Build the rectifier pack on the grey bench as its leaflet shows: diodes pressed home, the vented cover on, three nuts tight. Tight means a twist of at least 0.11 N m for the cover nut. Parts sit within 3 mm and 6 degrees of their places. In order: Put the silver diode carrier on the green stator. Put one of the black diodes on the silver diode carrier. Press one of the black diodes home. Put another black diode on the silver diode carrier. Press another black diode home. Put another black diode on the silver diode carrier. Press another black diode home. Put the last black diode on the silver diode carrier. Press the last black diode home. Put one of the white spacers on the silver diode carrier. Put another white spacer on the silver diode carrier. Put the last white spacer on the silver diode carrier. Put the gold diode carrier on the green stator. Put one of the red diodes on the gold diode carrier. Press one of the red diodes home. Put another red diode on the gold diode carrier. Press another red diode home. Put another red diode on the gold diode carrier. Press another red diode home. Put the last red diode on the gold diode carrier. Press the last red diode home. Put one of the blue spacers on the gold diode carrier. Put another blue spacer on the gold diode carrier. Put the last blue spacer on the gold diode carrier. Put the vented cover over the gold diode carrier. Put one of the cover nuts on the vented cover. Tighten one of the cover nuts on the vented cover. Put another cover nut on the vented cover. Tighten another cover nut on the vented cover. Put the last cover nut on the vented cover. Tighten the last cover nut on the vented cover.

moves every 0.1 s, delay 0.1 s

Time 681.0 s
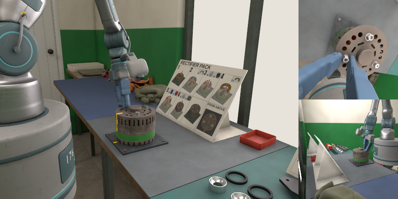C516 R478569466513597478551474418016e442423444

R498498499
hold
hold
R499499499500500499496
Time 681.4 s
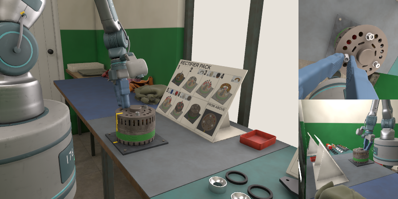C516 R478569466513597479551475418012e442423443

hold
R499499499500501500500
R498499499500504500500
R498499499500509500500
